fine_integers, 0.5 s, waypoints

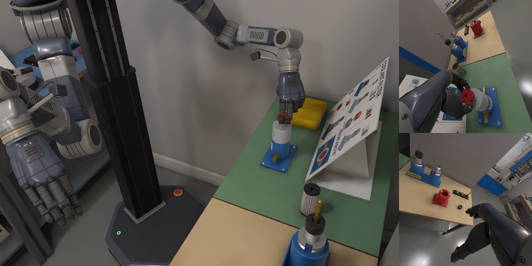R 443 -392 330, 0 0 -100, 100 0 0, 96, tips 15 -12 123, 21 106 124, 4 106 125, -13 107 122, -28 104 102. L 466 288 176, -1 0 -100, -73 68 0, 30, tips 14 -25 124, 25 -70 125, 6 -69 125, -9 -41 58, -21 -40 53. Base. Camera 992 -455 838, -62 47 -63, 65 76 -7
44285,-39196,32966,-22200,-22190,14,9600,1496,-1195,12309,2111,10564,12424,395,10617,12530,-1254,10667,12163,-2815,10435,10223,46597,28801,17630,12518,-28724,0,2971,1377,-2481,12390,2469,-6957,12507,588,-6947,12482,-948,-4095,5789,-2097,-3955,5262,0,0,0

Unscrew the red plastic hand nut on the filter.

44258,-39258,32953,-22193,-22182,-4,9600,1493,-1193,12310,2112,10562,12425,394,10616,12531,-1256,10666,12164,-2816,10434,10224,46652,28781,17742,24756,-19317,-41,1494,1735,-4423,11879,2281,-5825,12225,575,-5909,12157,-1018,-4258,5569,-2135,-4142,5082,1,-4,-1
